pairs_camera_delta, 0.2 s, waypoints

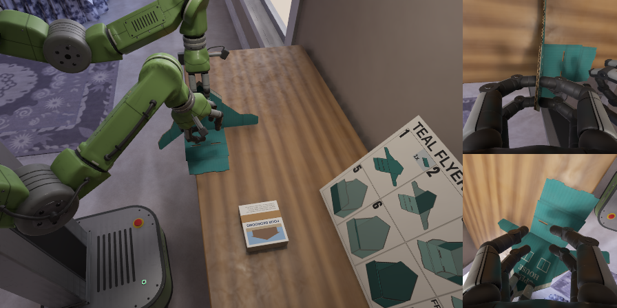R -70 -72 775, 26 31 91, -81 58 4, 33, tips 19 -25 146, 18 24 146, -18 23 146, -18 -25 146. L -93 -176 842, 2 74 67, 15 66 -74, 0, tips 18 5 129, 18 -9 129, -18 -9 129, -18 6 127. Base. Camera 1406, 1 -63 -78

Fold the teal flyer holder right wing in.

R: position x=+22 y=-4 z=+3 rotation rx=-1.7 ry=-1.9 rz=-6.5 grip=+2 thumb thumb_x=+0 thumb_y=-1 thumb_z=+0 index index_x=+0 index_y=+1 index_z=+0 middle middle_x=+0 middle_y=+2 middle_z=+1 ring ring_x=+0 ring_y=-1 ring_z=+0 | L: position x=-1 y=+4 z=+3 rotation rx=+0.0 ry=-0.2 rz=+0.3 thumb thumb_x=+0 thumb_y=-13 thumb_z=-10 index index_x=+0 index_y=+20 index_z=-14 middle middle_x=+0 middle_y=+22 middle_z=-16 ring ring_x=+0 ring_y=-17 ring_z=-13
